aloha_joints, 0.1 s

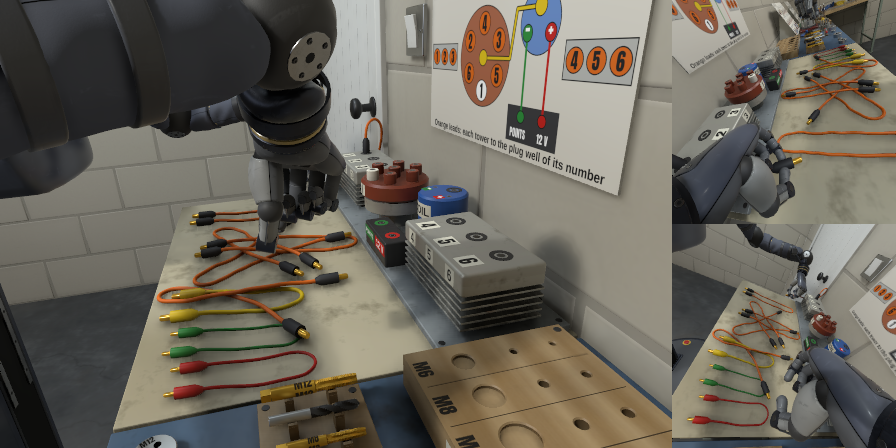R joints 35 82 -33 113 117 -74 -42, 391 -309 144, -16 6 -98, 34 94 0, 11, tips 17 28 106, 17 66 108, 6 43 74, -10 40 66, -21 39 59. L joints 37 49 -34 93 95 -80 -34, 482 228 43, -27 -15 -95, -43 90 -2, 2, tips 17 -34 106, 18 -58 108, 7 -45 63, -10 -42 57, -22 -42 51. Torso joints 705. Base. Camera 372 -721 321, 18 91 -37, 98 -21 -6
[0.638, 0.863, -0.594, 1.625, 1.662, -1.401, -0.595, 0.03, 0.017, -0.034, 0.106, 0.018, -0.058, 0.108, 0.007, -0.045, 0.063, -0.010, -0.042, 0.057, -0.022, -0.042, 0.051, 0.611, 1.425, -0.570, 1.976, 2.038, -1.287, -0.738, 0.12, 0.017, 0.028, 0.106, 0.017, 0.066, 0.108, 0.006, 0.043, 0.074, -0.010, 0.040, 0.066, -0.021, 0.039, 0.059, 0.705, 0.000, 0.000, 0.000]

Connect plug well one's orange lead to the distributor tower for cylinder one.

[0.666, 0.920, -0.580, 1.811, 1.561, -1.359, -0.502, 0.00, 0.021, -0.056, 0.092, 0.024, -0.036, 0.092, 0.007, -0.045, 0.062, -0.010, -0.044, 0.056, -0.021, -0.041, 0.052, 0.611, 1.425, -0.570, 1.976, 2.038, -1.286, -0.739, 0.12, 0.017, 0.028, 0.106, 0.017, 0.066, 0.108, 0.006, 0.043, 0.074, -0.010, 0.041, 0.067, -0.021, 0.039, 0.059, 0.705, 0.000, 0.000, 0.000]
